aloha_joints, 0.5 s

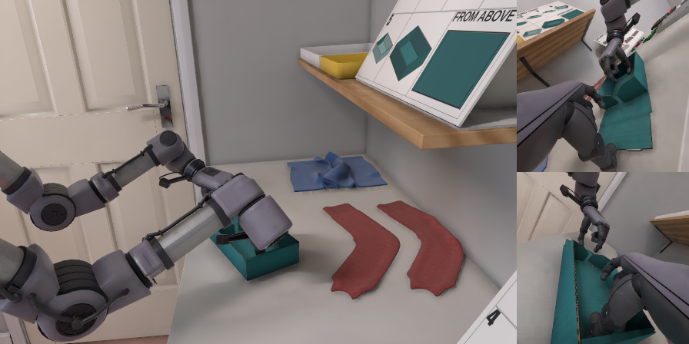R joints 29 -8 83 41 -80 -56, 614 -52 18, 16 30 -94, 44 83 35, 40, tips 15 9 114, 24 84 119, 5 44 74, -11 40 66, -27 38 59. L joints 27 3 86 53 -77 -61, 620 126 25, 27 -32 -91, -39 82 -41, 43, tips 13 -6 118, 24 -85 119, 5 -44 74, -11 -40 66, -27 -37 59. Torso joints 363. Base. Camera 264 -751 490, 42 83 -35, 88 -47 -6
[0.475, 0.045, 1.493, 0.933, -1.345, -1.058, 0.45, 0.013, -0.006, 0.118, 0.024, -0.085, 0.119, 0.005, -0.044, 0.074, -0.011, -0.040, 0.066, -0.027, -0.037, 0.059, 0.506, -0.140, 1.442, 0.708, -1.388, -0.971, 0.42, 0.015, 0.009, 0.114, 0.024, 0.084, 0.119, 0.005, 0.044, 0.074, -0.011, 0.040, 0.066, -0.027, 0.038, 0.059, 0.363, 0.000, 0.000, 0.000]

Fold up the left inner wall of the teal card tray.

[0.465, 0.031, 1.499, 0.931, -1.339, -1.056, 0.42, 0.018, -0.009, 0.117, 0.024, -0.085, 0.119, 0.005, -0.044, 0.074, -0.011, -0.041, 0.066, -0.027, -0.037, 0.059, 0.487, -0.130, 1.434, 0.736, -1.368, -0.995, 0.54, 0.012, -0.003, 0.115, 0.024, 0.084, 0.119, 0.005, 0.043, 0.073, -0.011, 0.040, 0.066, -0.027, 0.037, 0.059, 0.362, 0.000, 0.000, -0.001]
